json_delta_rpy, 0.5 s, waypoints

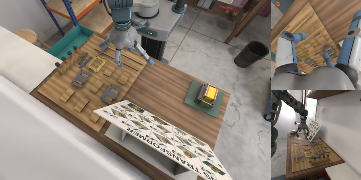R 443 99 147, 0 1 -100, 99 13 0, 82, tips 0 -51 157, 125 0 138, 0 50 157, -124 0 138. Base. Camera 758 335 617, -37 -21 -91, -51 86 1

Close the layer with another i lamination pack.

{"arm": {"position": {"x": 34.4, "y": -189.8, "z": -17.0}, "rotation": {"roll": -0.3, "pitch": -0.2, "yaw": 2.3}, "grip": 0.52, "thumb": {"thumb_x": 0.0, "thumb_y": -0.6, "thumb_z": 0.0}, "index": {"index_x": -0.2, "index_y": 0.0, "index_z": 0.2}, "middle": {"middle_x": 0.0, "middle_y": 0.4, "middle_z": 0.0}, "ring": {"ring_x": 0.1, "ring_y": 0.0, "ring_z": 0.4}}, "base": {"forward": -0.1, "left": 0.0, "turn_left": 0.0}}
